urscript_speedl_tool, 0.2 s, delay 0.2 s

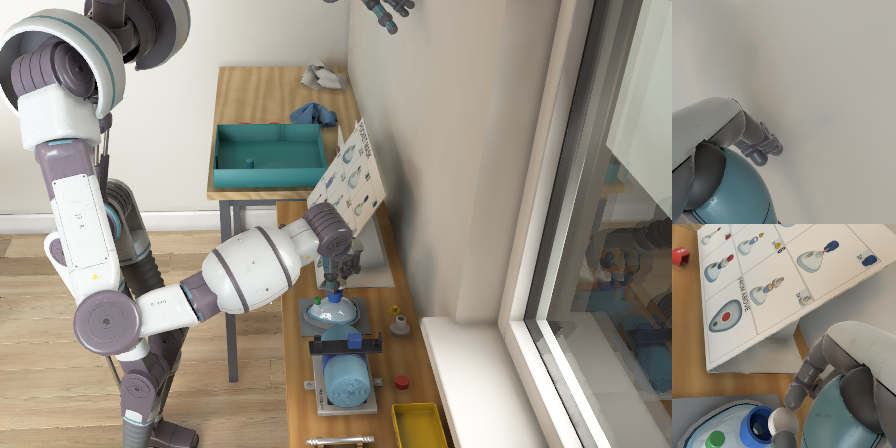R 50 1029 1346, 0 100 0, 50 0 86, 11, tips 24 36 133, 26 80 135, 9 56 79. L 154 494 1609, 79 57 -22, -29 4 -96, 119, tips 21 13 152, 30 -130 154, 6 -130 154. Camera 1131, 2 54 84, 100 -4 0

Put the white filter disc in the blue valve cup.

speedl(in_tool([0.035, 0.004, 0.029, 0.00, 0.00, 0.00]), a=5) # right
rq_move(255) # right
set_thumb([0.000, 0.000, 0.000]) # right
set_index([0.000, 0.000, 0.000]) # right
set_middle([0.000, 0.000, 0.000]) # right
speedl(in_tool([0.000, 0.000, 0.000, 0.00, 0.00, 0.00]), a=5) # left
rq_move(0) # left
set_thumb([0.000, 0.000, 0.000]) # left
set_index([0.000, 0.000, 0.000]) # left
set_middle([0.000, 0.000, 0.000]) # left
